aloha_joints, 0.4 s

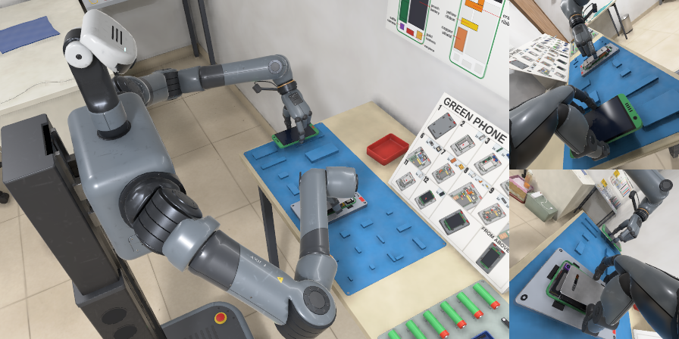R joints 37 52 -54 115 65 -49 -26, 523 -52 28, 21 2 -98, 14 99 5, 28, tips 16 16 108, 27 77 109, 6 45 65, -13 42 58. L joints 33 56 -30 91 94 -74 -57, 575 248 43, 0 0 -100, -15 99 0, 43, tips 16 -6 124, 27 -86 125, 6 -45 63, -14 -43 56. Torso joints 681. Base. Camera 71 -787 981, 23 69 -69, 91 -41 -11
[0.584, 0.969, -0.526, 1.580, 1.643, -1.298, -1.001, 0.45, 0.016, -0.006, 0.124, 0.027, -0.086, 0.125, 0.006, -0.045, 0.063, -0.014, -0.043, 0.056, 0.638, 0.916, -0.936, 2.009, 1.135, -0.858, -0.455, 0.29, 0.016, 0.016, 0.108, 0.027, 0.077, 0.109, 0.006, 0.045, 0.065, -0.013, 0.042, 0.058, 0.681, 0.000, 0.000, 0.000]

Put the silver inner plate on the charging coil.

[0.584, 0.969, -0.526, 1.580, 1.644, -1.298, -1.001, 0.29, 0.019, -0.019, 0.124, 0.026, -0.073, 0.125, 0.006, -0.045, 0.064, -0.013, -0.043, 0.057, 0.634, 0.915, -0.938, 2.007, 1.132, -0.854, -0.457, 0.13, 0.017, 0.020, 0.108, 0.027, 0.072, 0.108, 0.006, 0.045, 0.065, -0.013, 0.041, 0.059, 0.681, 0.000, 0.000, 0.000]
